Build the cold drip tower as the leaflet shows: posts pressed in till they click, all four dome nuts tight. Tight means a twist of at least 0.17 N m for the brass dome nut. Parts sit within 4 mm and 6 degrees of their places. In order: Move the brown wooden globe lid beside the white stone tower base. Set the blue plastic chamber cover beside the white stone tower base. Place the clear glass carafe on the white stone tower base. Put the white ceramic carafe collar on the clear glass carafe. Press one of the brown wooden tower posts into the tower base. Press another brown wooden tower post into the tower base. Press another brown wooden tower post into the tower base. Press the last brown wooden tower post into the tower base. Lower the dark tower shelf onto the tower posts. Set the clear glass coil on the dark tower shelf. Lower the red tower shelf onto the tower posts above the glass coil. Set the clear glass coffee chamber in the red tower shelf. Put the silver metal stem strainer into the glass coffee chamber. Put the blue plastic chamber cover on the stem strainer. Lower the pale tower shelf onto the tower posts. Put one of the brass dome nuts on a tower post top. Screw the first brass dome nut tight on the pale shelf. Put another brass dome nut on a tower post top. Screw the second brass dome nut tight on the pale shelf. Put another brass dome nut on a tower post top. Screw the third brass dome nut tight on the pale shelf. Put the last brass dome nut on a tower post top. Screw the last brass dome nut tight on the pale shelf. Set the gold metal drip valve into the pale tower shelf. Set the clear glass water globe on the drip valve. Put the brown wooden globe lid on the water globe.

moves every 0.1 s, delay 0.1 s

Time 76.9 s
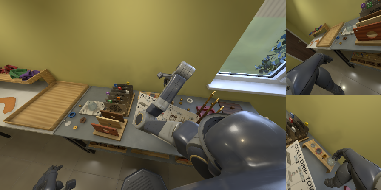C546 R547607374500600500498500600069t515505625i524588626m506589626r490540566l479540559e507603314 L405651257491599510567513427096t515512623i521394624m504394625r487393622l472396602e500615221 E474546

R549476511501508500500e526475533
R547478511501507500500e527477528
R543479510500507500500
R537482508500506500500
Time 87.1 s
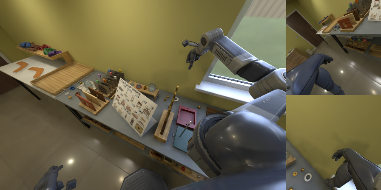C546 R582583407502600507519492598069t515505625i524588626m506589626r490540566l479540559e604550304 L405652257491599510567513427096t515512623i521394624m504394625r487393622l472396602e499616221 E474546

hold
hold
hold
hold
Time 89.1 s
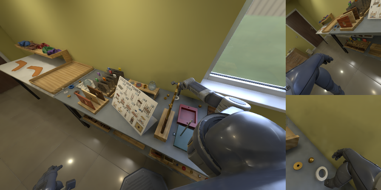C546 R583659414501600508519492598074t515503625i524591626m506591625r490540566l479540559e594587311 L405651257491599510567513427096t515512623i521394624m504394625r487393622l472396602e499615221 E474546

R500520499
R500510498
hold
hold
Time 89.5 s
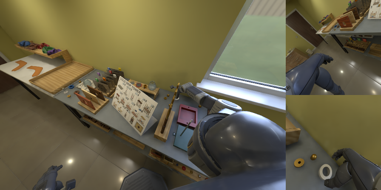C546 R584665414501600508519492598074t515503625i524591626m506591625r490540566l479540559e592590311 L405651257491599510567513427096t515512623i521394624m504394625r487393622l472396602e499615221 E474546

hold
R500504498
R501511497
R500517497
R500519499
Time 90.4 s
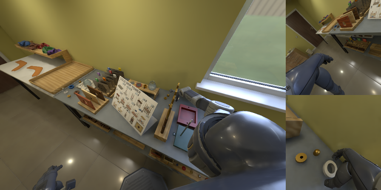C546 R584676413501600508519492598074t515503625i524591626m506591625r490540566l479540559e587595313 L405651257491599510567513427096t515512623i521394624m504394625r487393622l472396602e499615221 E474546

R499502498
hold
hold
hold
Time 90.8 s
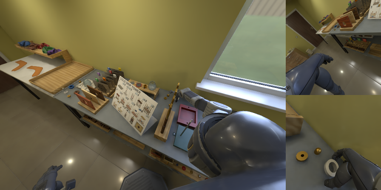C546 R584677413502600508519492598074t515503625i524591626m506591626r490540566l479540559e587595313 L405651257491599510567513427096t515512623i521394624m504394625r487393622l472396602e499615221 E474546

R500498499
Rt500503500i500497500m500496500
Rt500504500m500495500
Ri500496500m500495500
Rt500504500i500496500m500495500
Ri500496500m500495500
Rt500503500i500496500m500495500
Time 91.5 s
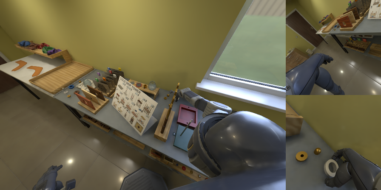C546 R584677413502600508519492598063t515507625i523586626m506585626r490540566l479540559e587595313 L405651257491599510567513427096t515512623i521394624m504394625r487393622l472396602e499615221 E474546

Rt500503500i500496500m500495500
Rt500503500i500496500m500495500
Rt500504500i500496500m500495500
Rt500499500i500495500m500499500
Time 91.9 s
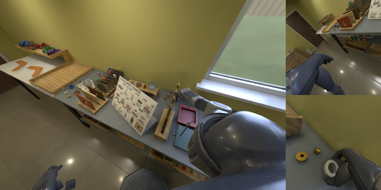C546 R584677413502600508519492598055t515510625i523581626m506579626r490540566l479540559e587595313 L405651257491599510567513427096t515512623i521394624m504394625r487393622l472396602e499615221 E474546

Ri500495500
Ri500495500
Rt500506499i500499499m500497499
Rt501515499i500496499m500493498r500500497l500500498
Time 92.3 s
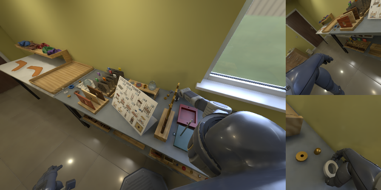C546 R584677413502600508519492598054t515508625i524577626m506578626r490540566l479540559e587595313 L405651257491599510567513427096t515512623i521394624m504394625r487393622l472396602e499615221 E474546

Rt501522497i499493498m500490497
R499496499i499491499r500500497l500500497
R498483497t501522497i499489499m500488498r500500497
R497468494t501521497r500500497l501500498
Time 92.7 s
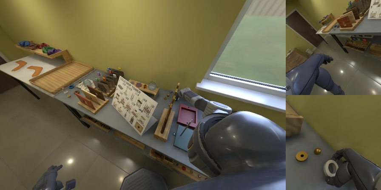C546 R584676413501600508519492598050t516512624i524577625m506577625r490540563l479540557e588594312 L405651257491599510567513427096t515512623i521394624m504394625r487393622l472396602e499615221 E474546

R495455488r500500497l501501498
R492446483r500500497l500501498e528475483
R491441480e527471483
R490440479r500501497l500500498e522472485
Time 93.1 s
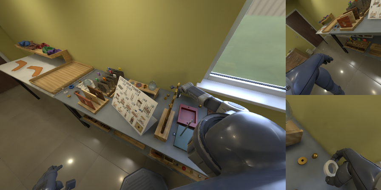C546 R581656408502600509519491598050t516512624i524576626m507577626r490540559l479541554e600584304 L405651257491599510567513427096t515512623i521394624m504394625r487393622l472396602e499615221 E474546

R490442480e518473486
R491447481l500501498e514474489
R492455484e510477492
R493463487r499501499l500501499
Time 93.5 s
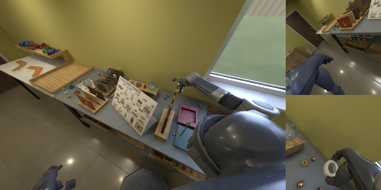C546 R578632400502600509520491598050t516512624i524576626m507577626r491541557l478541552e607573299 L405651257491599510567513427096t515512623i521394624m504394625r487393622l472396602e499615221 E474546

R496478492
hold
R499499499
hold
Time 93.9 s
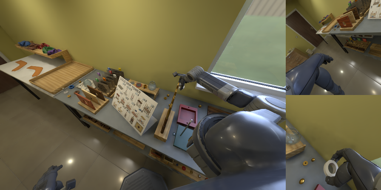C546 R577624398502600508519492598050t516512624i524576626m507577626r490542556l478542551e608571298 L405652257491599510567513427096t515512623i521394624m504394625r487393622l472396602e499615221 E474546

hold
hold
R499496498 L499498499
R499489498e500490501 L499491499e500491500
R500481499e500481501 L500482499e501481500
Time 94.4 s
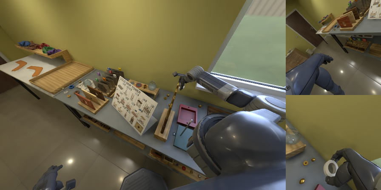C546 R576624398501600508519492598050t516512624i524576626m507577626r490542556l478542551e608569298 L405651257491599510567513427096t515512623i521394624m504394625r487393622l472396602e499614221 E474546

R500477499e500478501 L500477498e501478500
R499477498e500480501 L499478498e500480499
R499480498e500481500 L499481499e500479499
R500487499e499486500 L500488499e501483500
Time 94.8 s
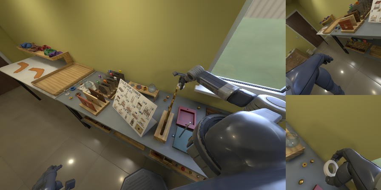C546 R576623398502600508519492598050t516512624i524576626m507577626r490542556l478542551e608569298 L404651257491599510567513427096t515512623i521394624m504394625r487393622l472396602e499614221 E474546

R500495499
hold
L499500499
hold
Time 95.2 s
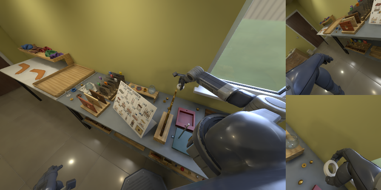C546 R576625398501600508519492598050t516512624i524576626m507577626r490542556l478542551e608570298 L405652257491599510567513427096t515512623i521394624m504394625r487393622l472396602e499615221 E474546

hold
B501501499
B503504498
B506509495
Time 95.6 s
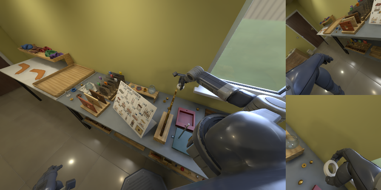C546 R576624398501600508519492598050t516512624i524576626m507577626r490542556l478542551e607570298 L404651257491599510567513427096t515512623i521394624m504394625r487393622l472396602e498615221 E474546

B509514493
B513519490
B517523487
B520527485
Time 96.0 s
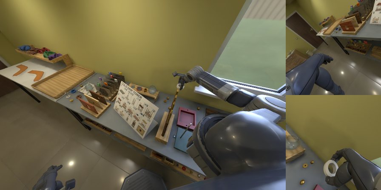C546 R576624398501600508519492598050t516512624i524576626m507577626r490542556l478542551e606570298 L404651257491599510567513427096t515512623i521394624m504394625r487393622l472396602e496615221 E474546

B522532483
B525536480
B528539478
B531543477
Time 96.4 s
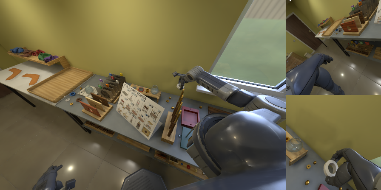C546 R576624398501600508519492598050t516512624i524576626m507577626r490542556l478542551e605570298 L404651257491599510567513427096t515512623i521394624m504394625r487393622l472396602e495615221 E474546

B533546475
B535549473
B537551471
B539553470
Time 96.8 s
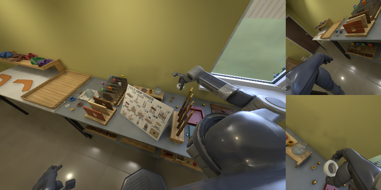C546 R576624398501600508519492598050t516512624i524576626m507577626r490542556l478542551e605570297 L404651257491599510567513427096t515512623i521394624m504394625r487393622l472396602e495615222 E474546

B540555470
B541556469
B542557468
B542558468
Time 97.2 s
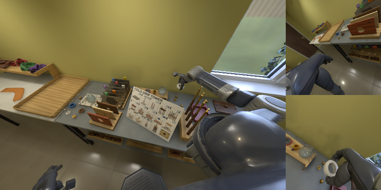C546 R576624398501600508519492598050t516512624i524576626m507577626r490542556l478542551e605570298 L404651257491599510567513427096t515512623i521394624m504394625r487393622l472396602e495615222 E474546

L500500499 B542558468
B543558468
B542557468
B541556469
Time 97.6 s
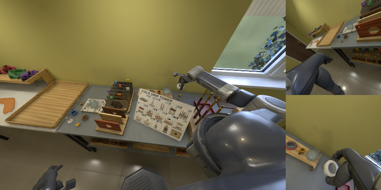C546 R576624398501600508519492598050t516512624i524576626m507577626r490542556l478542551e605570298 L405651257491599510567513427096t515512623i521394624m504394625r487393622l472396602e495615222 E474546

B540555470
B539553470
B537551471
B535549473
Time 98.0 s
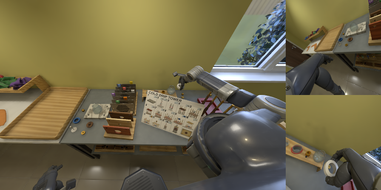C546 R577624398502600508519492598050t516512624i524576626m507577626r490542556l478542551e606570297 L405651257491599510567513427096t515512623i521394624m504394625r487393622l472396602e496615221 E474546

B533546475
B530542477
B528539478
B525536480
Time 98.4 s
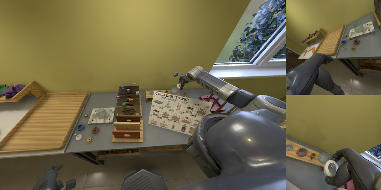C546 R577624398502600508519492598050t516512624i524576626m507577626r490542556l478542551e607570297 L405652257492599510567513427096t515512623i521394624m504394625r487393622l472396602e497615221 E474546

B522532483
B519527486
B517522487
B513518490
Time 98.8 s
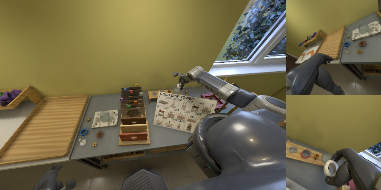C546 R577624398502600508519492598050t516512624i524576626m507577626r490542556l478542551e608570298 L405652257492599510567513427096t515512623i521394624m504394625r487393622l472396602e499615221 E474546

B509514493
Rm500488496r500501500 B506509495
hold
hold
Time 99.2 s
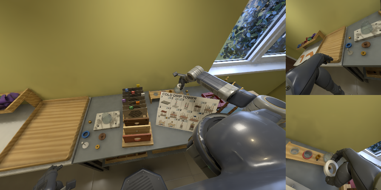C546 R577624398502600508519492598050t516512624i524576626m507577625r490542556l478542551e609570298 L405652257492599510567513427096t515512623i521394624m504394625r487393622l472396602e500615221 E474546

hold
hold
hold
hold
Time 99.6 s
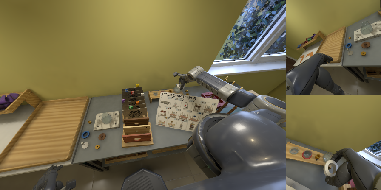C546 R576624398501600508519492598050t516511624i524576626m507577625r490543556l478542551e607570298 L404651257491599510567513427096t515512623i521394624m504394625r487393622l472396602e499615221 E474546

hold
hold
hold
Re499507500
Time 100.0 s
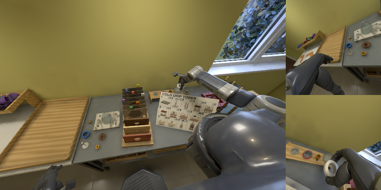C546 R576624398502600508519492598050t516511624i524576626m507577625r490543556l478542551e608570298 L405651257491599510567513427096t515512623i521394624m504394625r487393622l472396602e499615221 E474546

R499499499e496523499
Re492537498
Re489539498
Re486538499
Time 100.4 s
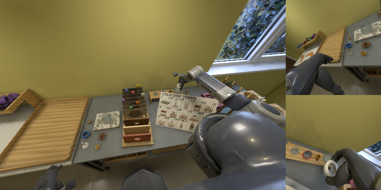C546 R576624398501600508519492598050t516511624i524576626m507577625r490543556l478542551e605584297 L405651257491599510567513427096t515512623i521394624m504394625r487393622l472396602e499615221 E474546

Re483537500
Re481534501
Re479532503
Re477530504
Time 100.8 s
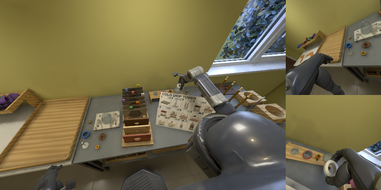C546 R576624398501600508519492598050t516511624i524576626m507577625r490543556l478542551e597599297 L405651257491599510567513427096t515512623i521394624m504394625r487393622l472396602e499615221 E474546

Re475527504
R499498499e474524505
Re473521505
Re473519506
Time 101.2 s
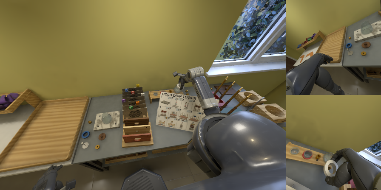C546 R576624398501600508519492598050t516511624i524576626m507576625r490543556l478542551e585610299 L405651257491599510567513427096t515512623i521394624m504394625r487393622l472396602e499615221 E474546

Re473517506
Re473514507
R500499498e479509505
Re490504502
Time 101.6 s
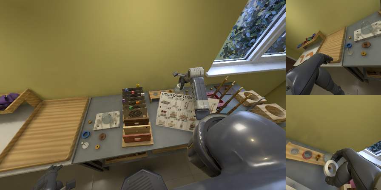C546 R576624398501600508519492598050t516511624i524576626m507576625r490543556l478542551e574616302 L405651257491599510567513427096t515512623i521394624m504394625r487393622l472396602e499615221 E474546

hold
hold
R483494494500499500500
R466489490500497500500
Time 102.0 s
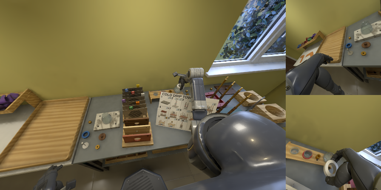C546 R576624397501600508519492598050t516511624i524576626m507576625r490543556l478542551e573617302 L405652257491599510567513427096t515512623i521394624m504394625r487393622l472396602e499615221 E474546

R453485487500496500500
R446483485500495500500
R442482484500494500500
R440482484500494500500e489496513
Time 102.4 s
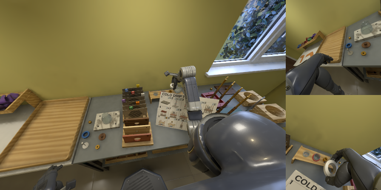C546 R554618392501600508512492599050t516511624i524576626m507576625r490543556l478542551e567618304 L405652257491599510567513427096t515512623i521394624m504394625r487393622l472396602e499615221 E474546

R440482484500495500500
R441482483500495500500
R440482483500494500500
R439485483499494500500
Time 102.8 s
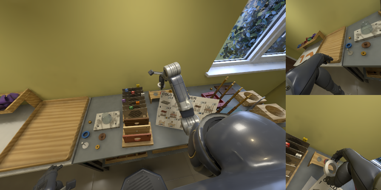C546 R528610385501600509504491600050t516511624i524576626m507576625r490543556l478542551e560615311 L405651257491599510567513427096t515512623i521394624m504394625r487393622l472396602e499615221 E474546

R438491483499495500500e477490518
R438497483500495500500e476492514
R439505483500494500500e474496509
R440512483500494500500e473499504
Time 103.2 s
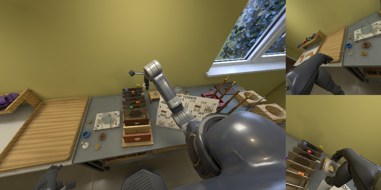C546 R501608378500600508496492600050t516511624i524576626m507576625r490543556l478542551e549612318 L405651257491599510567513427096t515512623i521394624m504394625r487393622l472396602e500615221 E474546

R442519484500495501500e474502500
R444525484500495501500e476504496
R446530484500494500500e477505494
R448532485500494500500e478504494
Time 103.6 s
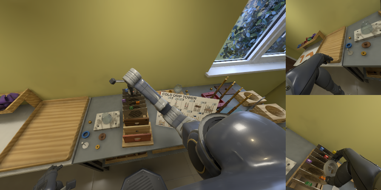C546 R475618371499600508488492599050t516511624i524576626m507576625r490543556l478542551e538613317 L405652257491599510567513427096t515512623i521394624m504394625r487393622l472396602e500615221 E474546

R448534485500495501500e477503495
R448533486501495501500e476501495
R448533486501494500500e474498495
R448533485500494500500e472495496
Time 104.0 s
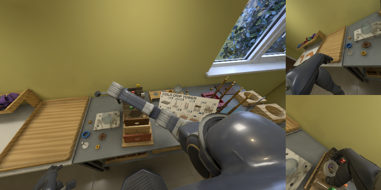C546 R452633365499600508479492598050t516511624i524576626m507576625r490543556l478542551e527613315 L405651257491599510567513427096t515512623i521394624m504394625r487393622l472396602e500615221 E474546

R449533486500495501500
R451532487500495501500
R458530489501496501500
R468529491501497501500
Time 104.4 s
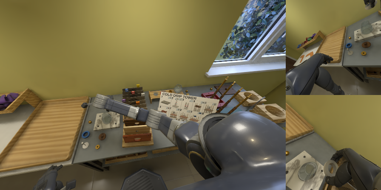C546 R429648359499600507472493596050t516511624i524576626m507576625r490543556l478542551e513609312 L405651257491599510567513427096t515512623i521394624m504394625r487393622l472396602e500615221 E474546

R482526495
R495522498
R501513500t502522497i498490498m499489497
hold
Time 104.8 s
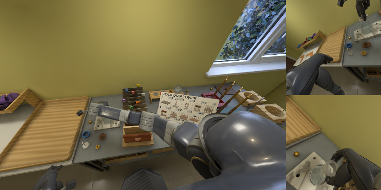C546 R422659357499600508470492595050t516511624i524576626m507576625r490543556l478542551e509609309 L405651257491599510567513427096t515512623i521394624m504394625r487393622l472396602e500615221 E474546

R501499500
hold
hold
hold
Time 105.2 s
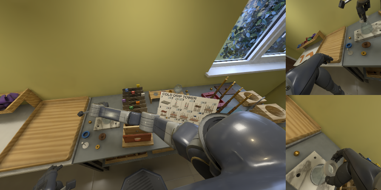C546 R422659357498600508470492595050t517511624i523576625m506576625r490543556l478542551e509609309 L405651257491599510567513427096t515512623i521394624m504394625r487393622l472396602e500615221 E474546

R501499500
R501499501
Rt500522497
hold
hold
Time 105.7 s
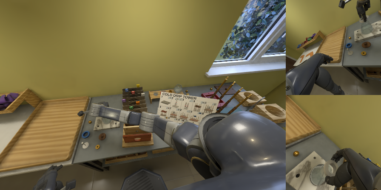C546 R422659358498600508470492595050t516511624i523576625m506576625r490543556l478542551e509609309 L405651257491599510567513427096t515512623i521394624m504394625r487393622l472396602e500615221 E474546

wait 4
Rt499522497m501489497
R501501499
R501506498499500501500
R500508498
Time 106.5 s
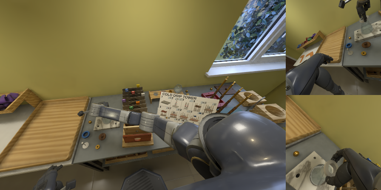C546 R422660357498600508470492595050t515511624i523576625m507576625r490543556l478542551e509610309 L405651257491599510567513427096t515512623i521394624m504394625r487393622l472396602e500615221 E474546

R500506498500500501500
R500505499
R501507500
R501507499
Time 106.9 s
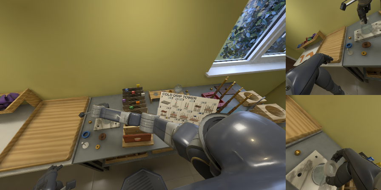C546 R422664357497600507470492595050t515511624i523576625m507576625r490543556l478542551e509610308 L405651257491599510567513427096t515512623i521394624m504394625r487393622l472396602e500615221 E474546

R501505499
R501503499
hold
hold
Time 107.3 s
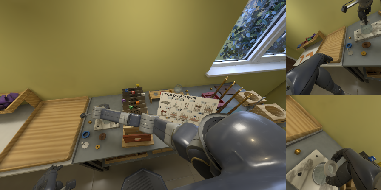C546 R422666357497600507470492595050t515511624i523576625m507576625r490543556l478542551e509610308 L405651257491599510567513427096t515512623i521394624m504394625r487393622l472396602e500615221 E474546

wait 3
R501500499
hold
Rt502522497
hold
hold
Rt501512499i500495499m500494498
Rt500501500i500499500m500499500
Rt500499500i500501500m500501500
Rt500498500i499502500m500502500
Rt500497500i499504500m500503500
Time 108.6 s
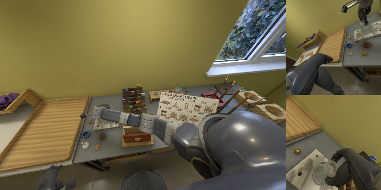C546 R422666357497600507470492595054t515509624i524578625m507578625r490543556l478542551e509610308 L405651257491599510567513427096t515512623i521394624m504394625r487393622l472396602e500615221 E474546

Rt500494500i500509500m500509500r500499502l500499501
Rt500492500i500511500m500511500l501498503
Rt500496500r500498506l500499503
Rt500499500i500504500r500499504l501499505
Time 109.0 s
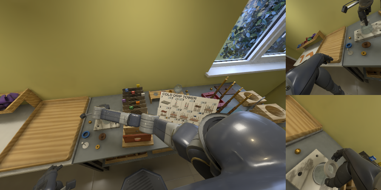C546 R422666357497600507470492595071t515503624i523588625m507588625r490542558l478540553e509610308 L405651257491599510567513427096t515512623i521394624m504394625r487393622l472396602e500615221 E474546

Rt500501500
Rr500500502l501499504
Rr500500502l500500502
Rr500500502l500500502
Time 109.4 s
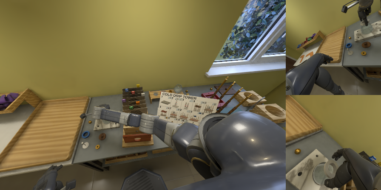C546 R422666357497600507470492595072t515503624i523590625m507590625r490541564l479539559e509610308 L405651257491599510567513427096t515512623i521394624m504394625r487393622l472396602e500615221 E474546

Rr500500502l500500501
R501498499r500500502
hold
R503493500
R506480502e508497508
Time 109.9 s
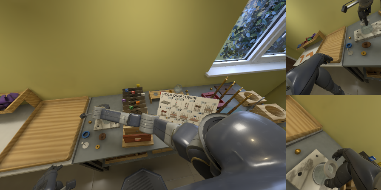C546 R423665357497600507470492595072t515503624i523590625m507590625r490541566l479539559e509611308 L405651257491599510567513427096t515512623i521394624m504394625r487393622l472396602e500615221 E474546

R516470507500501500500
R531466515500503500500
R542466520499505500500
R547466523499506500500
